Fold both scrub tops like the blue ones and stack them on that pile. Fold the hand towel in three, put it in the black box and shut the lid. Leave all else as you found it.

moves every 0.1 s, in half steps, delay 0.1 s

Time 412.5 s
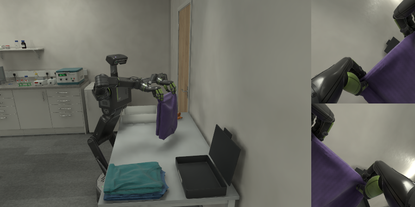C517 R509609638550582472578444473004t519529624i522549625m503548626r488548622l473549609e408568609 L534609681550582472436557552002t513470623i522453624m502452626r487452622l472451610e516596780

hold
hold
hold
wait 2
R496482502500498500500 L497482503
R494468500 L497468503
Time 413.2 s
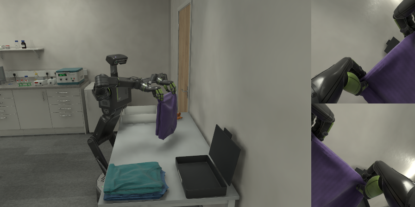C517 R509609638550582472578444473004t519529624i522549625m503548626r488548622l473549609e408568609 L534608681550582472436557552002t513470623i522453624m502452626r487452622l472451610e516596780

R494460500499500499500 L496462504
R494464500 L497466506500502500500
R496476502 L499476504
hold
hold
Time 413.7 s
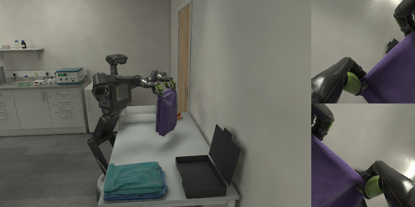C517 R509601638550582472578443473004t519529624i522549625m503548626r488548622l473549609e405566609 L534601681550582471436557552002t513470623i522453624m502452626r487452622l472451610e516593781

hold
hold
hold
B500497501
B499493502
B499488504
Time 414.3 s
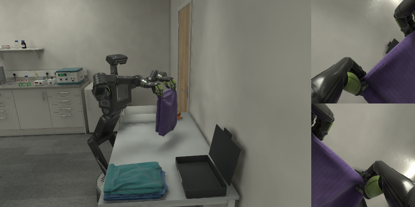C517 R509601638550582472578443474004t519529624i522549625m503548626r488548622l473549609e405566609 L534601681550582471436557552002t513470623i522453624m502452626r487452622l472451610e516593780

B499483506
B499478508
B498474509
B497470510
B497466512
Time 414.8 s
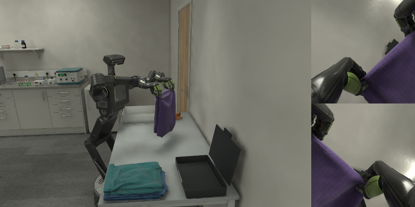C517 R505601632551582473578443475004t519529624i522549625m503548626r488548622l473549609e402566601 L530601676550582473435557551002t513470623i522453624m502452626r487452622l472451610e509593775

B497462514
B497458515
B497454516
B497451517
B497447518
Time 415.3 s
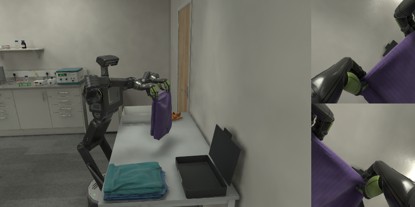C517 R499601620552582476580443480004t520529624i522549625m503548626r488548622l473549609e397566583 L521601666552582475432557547002t513470623i522453624m502452626r487452622l472451610e495593763

B496445519
B496442520
B496440521
R496496499 B496438522
B496436523
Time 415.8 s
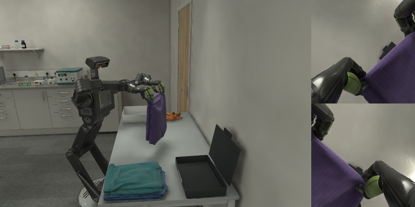C517 R490601601554582480581443485004t520529624i522549625m503547626r488548622l473549609e392566558 L508601648553582479429557542002t513470623i522453624m502452626r487452622l472451610e476593744

B496434523
B496433523
B496432524
B496432524
B496431524
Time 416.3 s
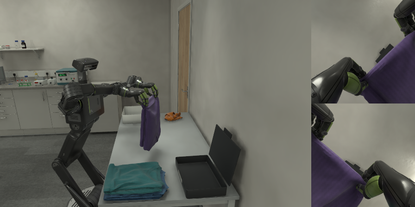C517 R482601579555582485582443492004t520529624i522549625m503547626r488548622l473549609e388566527 L496601628555582484426557536002t513470623i522453624m502452626r487452622l472451610e455593720

B496431524
B496432524
B495433523
B495433523
B496435523
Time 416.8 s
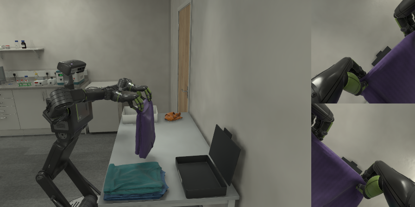C517 R475601555557582490582443500004t521529624i522549625m503547625r488548622l473549609e386566495 L485601605556582489423557529002t513470623i522453624m502452626r487452622l472451610e436593693

B496437522
B496438521
B496440521
B497443520
B497446519
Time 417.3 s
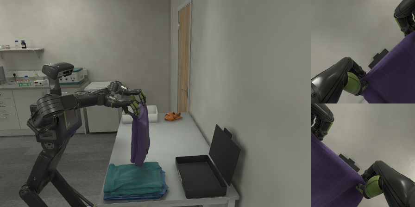C517 R471601533557582495582443507003t521529624i522549625m503547625r488548622l473549609e387566466 L477601583557582494421557523002t513470623i522453624m502452626r487452622l472451610e421593667

B497450518
B497453517
B497456515
B497459514
B497463513
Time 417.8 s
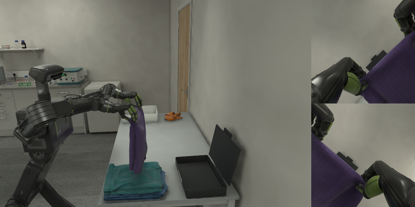C517 R469601515557582498581443512003t521530624i522549625m503547625r488548622l473549609e390566443 L472601566557582497419557517002t513470623i522453624m502452626r487452622l472451610e410593646

B497467511
B498472510
B498476508
B498481507
B499485505
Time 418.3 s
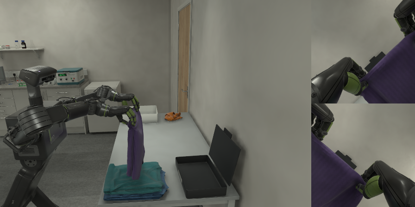C517 R469601503558582501581443515003t521530624i522549625m503546625r488548622l473549609e393565428 L469601554557582500419557514002t513470623i522453624m502452626r487452622l472451610e404593632

B500490504
B500494502
hold
hold
hold
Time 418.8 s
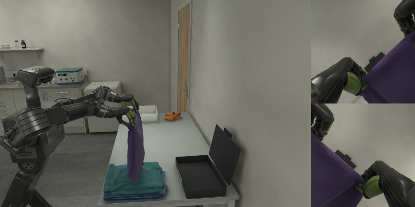C517 R469601500557582501581443516003t521530624i522549625m503546625r488548622l473549609e394565424 L469601551557582500419557513002t513470623i522453624m502452626r487452622l472451610e403593628

hold
hold
hold
hold
hold
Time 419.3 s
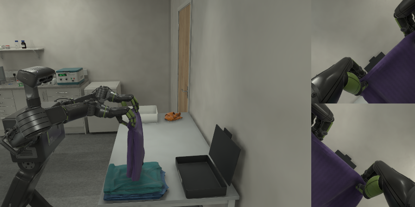C517 R469601501557582501581443516003t521530624i522549625m503546625r488548622l473549609e393566424 L468601551557582500419557513002t513470623i522453624m502452626r487452622l472451610e403593628

hold
hold
hold
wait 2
R511498503 L510498504
R527498506500498500500 L523498508500498500500
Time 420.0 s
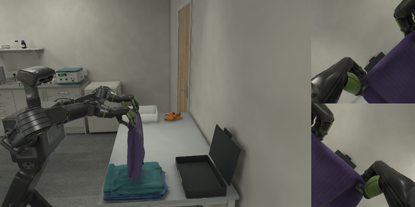C517 R469601501557582501581443516003t521530624i522549625m503546625r488548622l473549609e393566424 L469601551557582500419557513002t513470623i522453624m502452626r487452622l472451610e403593628

R544500512 L539498512500496500500
R557500515500496500500 L548498510
R564500514e525506529 L554498510500496500500
R563498512501496499500e523504530 L554498510
R560498510500496497500 L553498508500496497500
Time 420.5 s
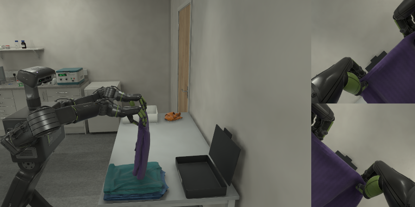C517 R484602504557582502581444518003t521530624i522549625m503546625r488548622l473549609e399567429 L481601554557582502418556511002t513470623i522453624m502452626r487452622l472451610e404595625

R558496508 L554498507500496497500
R558498508500496500500 L555500508e514500480
R561498508 L560502510500496500500e515498476
R562502507 L561502508e515504476
R561506505500498497500 L560506504e519506468
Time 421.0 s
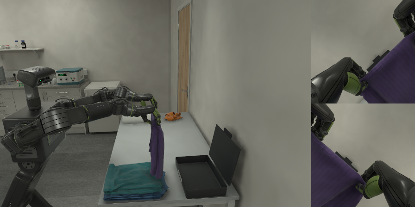C517 R501602507557582504580444521003t522530624i522549625m503546625r488548622l473549609e405570437 L498602556557582504418556508002t513470623i522453624m502452626r487452622l472451610e408595620

R560508504 L560508504e516508471
R558512503 L558514505e518512470
R558514503 L557516504500500497500e519512466
R555522503 L555522503e519512463
R544534500 L544534503
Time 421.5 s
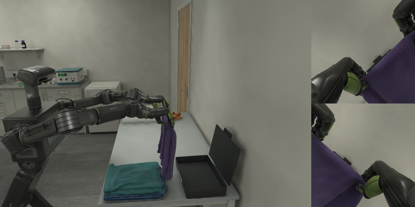C517 R518607508557582504580444521003t522530624i522549625m503546625r488548622l473549609e412575448 L514606558557582504418557508002t513470623i522453624m502452626r487452622l472451610e413597612

R528540499 L528542502
R503548497501500501500 L501550501499500501500
R477546495500500503500 L476548499500500503500
R455536493499500504500 L456538497500500503500
R442526495500500506500e489500468 L443528493500500506500
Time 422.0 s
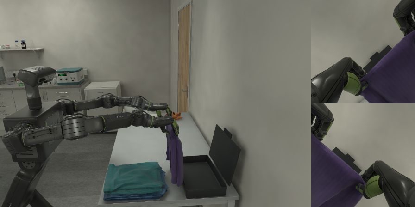C517 R520619508556583504581445522003t522530624i522549625m503546625r488548622l473549609e416583450 L517619558556583504417555508002t513470623i522453624m502452626r487452622l472451610e414603610

R436520495500500506500e488490472 L438520496499498507500e488506527
R436522495499500507500e486492471 L435518496499500507500e485502527
R438520496499500507500 L436518498499500507500e487502526
R436522498499500507500 L438522496500500508500
R438524496500500506500 L440524496
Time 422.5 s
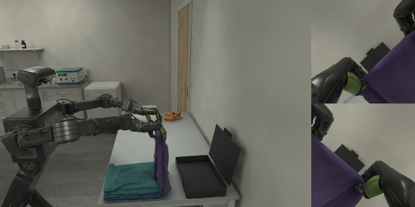C517 R504625506551586504583449522003t522530624i522549625m503546625r488548622l473549609e412581440 L500626557551586503414551507002t513470623i522453624m502452626r487452622l472451610e410605619

R440528496500500506500 L442526497500500506500
R442534495500500506500 L442534497
R446534496499500504500e495508485 L448534497499500504500
R456530497e497506489 L459530497
R469522498500500503500 L470522497500500503500
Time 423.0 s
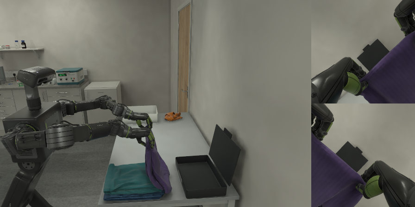C517 R489634506548588504585453522003t522530624i522549625m503546625r488548622l473549609e409583433 L486634556548588503412548507002t513470623i522453624m502452626r487452622l472451610e406610625

R483512498 L483512498
hold
hold
L497496500
hold
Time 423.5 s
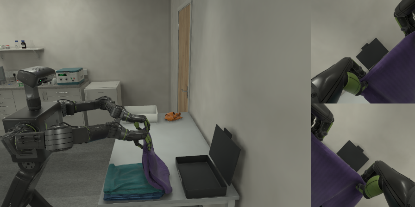C517 R486636505547588504586453521003t522530624i522549625m503546625r488548622l473549609e408584431 L483637556547588503412547507002t513470623i522453624m502452626r487452622l472451610e405611626

hold
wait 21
R487508499 L487506499
R476518496500500503500 L474516498500500503500
R464530494 L462530497
R456536494499500504500 L452536496500500503500
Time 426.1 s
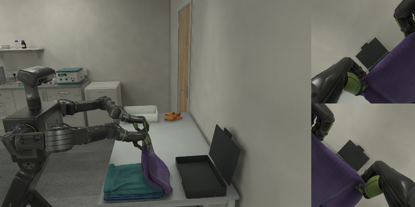C517 R485638505547588504586454522003t522530624i522549625m503546625r488548622l473549609e408585431 L482638556547588503412546507002t513470623i522453624m502452626r487452622l472451610e404612627

R450542494499500504500e498516490 L448542494500500506500e492516509
R450542494499500504500e498516490 L448542494500500506500e494514503
R450542494500500506500e498520490 L448542494500500506500e493518504
R449542496500500506500e500522492 L448540494500500506500e493520504
R448542494499500504500e501522493 L445540494e493522504
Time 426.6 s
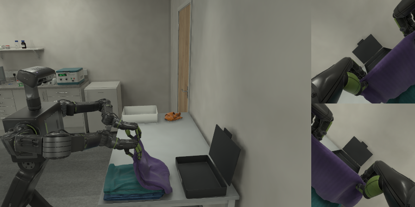C517 R472650504543590503588458522003t522530624i522549625m503546625r488548622l473549609e407590427 L468650554543590503410543507002t513470623i522453624m502452626r487452622l472451610e402617629

R448542494499500504500e500522492 L446538496500500503500
R448540497500500506500e501522499 L445540497500500506500
R446540499500500506500 L448540497500500506500
R446540499499500504500 L449540496500500506500
R448542497499500504500 L449542496500500506500
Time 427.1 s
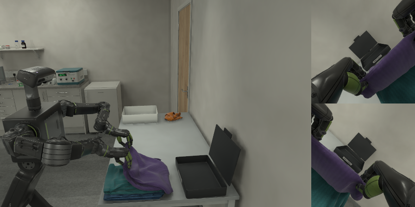C517 R458662503539592503590461522003t522530624i522549625m503546625r488548622l473549609e407596425 L453661553539592503408539508002t513470623i522453624m502452626r487452622l472451610e399623630

R449544496499500507500 L450544494499500507500
R450546497500500508500e503526503 L453546494499500507500e494522495
R452546498500500508500e504526504 L452546496500500508500
R452546498499500507500e503530506 L453546497500500508500e497514497
R453548497499500507500e503534506 L455548498500500508500e489530497
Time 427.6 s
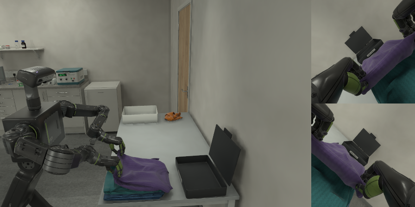C517 R444674502534594502592467522003t522530624i522549625m503546625r488548622l473549609e408604426 L441674552534594502406533507002t513470623i522453624m503452626r487452622l472451610e397630630

R459548497500500508500e502532504 L459548497499500507500e484536496
R467542497500500508500e500526503 L465540497499500507500e489526497
R477528495 L476526499
R487514496 L487514499500500503500
hold
